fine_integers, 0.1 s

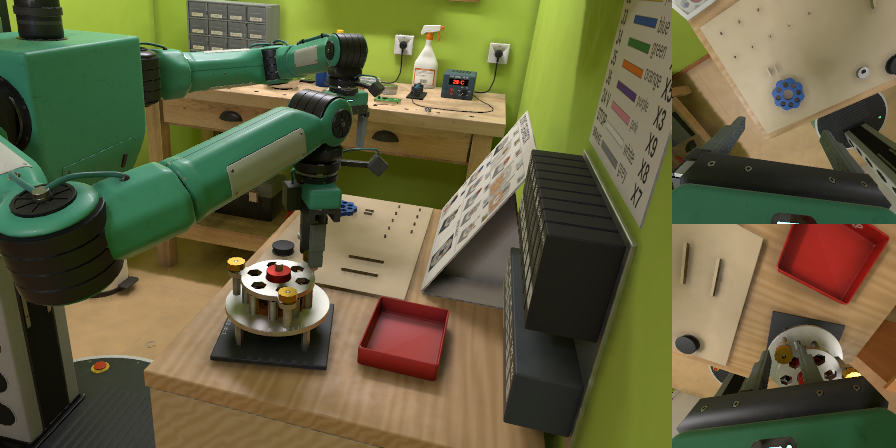R 590 -146 119, -1 -1 -100, 51 -86 0, 39. L 534 321 158, 0 0 -100, -64 -77 0, 110. Camera 766 -878 503, -17 90 -41, 98 21 6
59015,-14571,11907,30256,8235,-204,3852,53422,32106,15845,29513,-10709,-68,11000

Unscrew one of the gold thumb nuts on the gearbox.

59016,-14544,11914,30260,8227,-204,3685,53421,32109,15849,29508,-10708,-65,11000
